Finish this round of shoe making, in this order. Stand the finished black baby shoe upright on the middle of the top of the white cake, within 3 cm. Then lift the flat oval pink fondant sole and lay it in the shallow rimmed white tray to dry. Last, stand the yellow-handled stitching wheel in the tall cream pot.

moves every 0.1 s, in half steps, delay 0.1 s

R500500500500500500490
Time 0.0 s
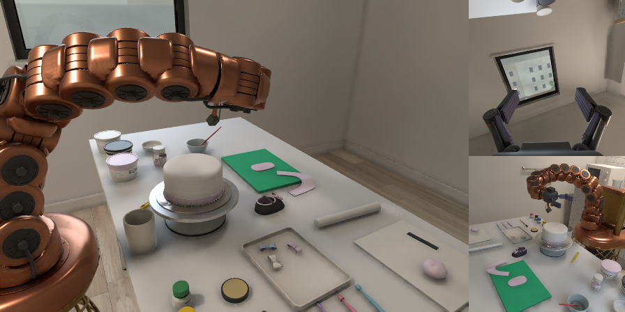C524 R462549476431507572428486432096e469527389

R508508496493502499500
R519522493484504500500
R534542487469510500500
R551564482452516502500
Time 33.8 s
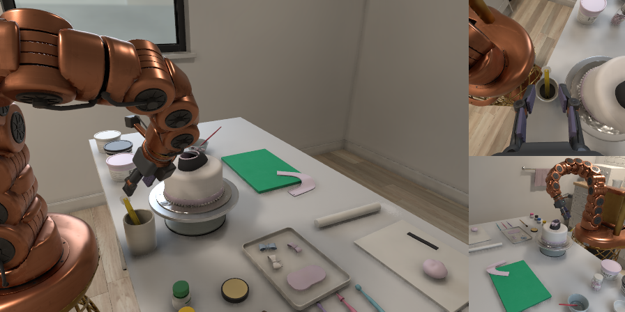C524 R441594411451579537560500580042e436518349

hold
R500498500
hold
R500500500
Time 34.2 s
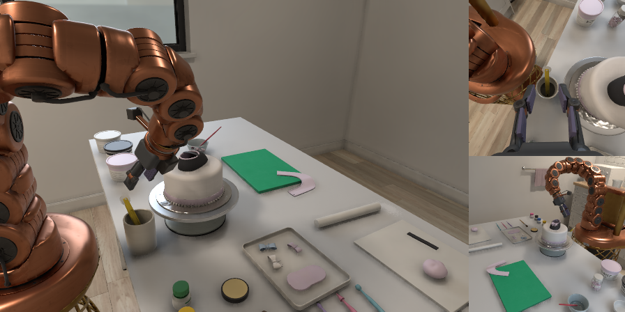C524 R442591410451579537560500580042e436516349

hold
hold
hold
hold
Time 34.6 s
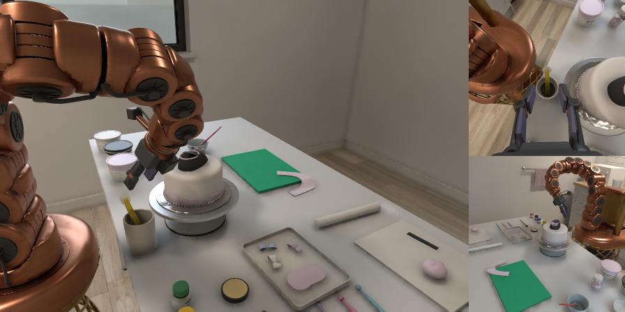C524 R442591410450579537560500580042e436516349

hold
hold
hold
hold
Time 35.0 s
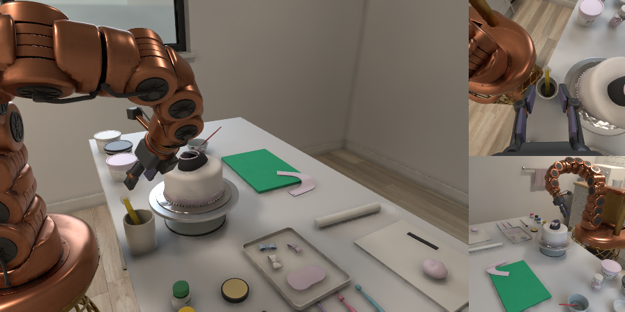C524 R442591410450579537560500580042e436516349

done
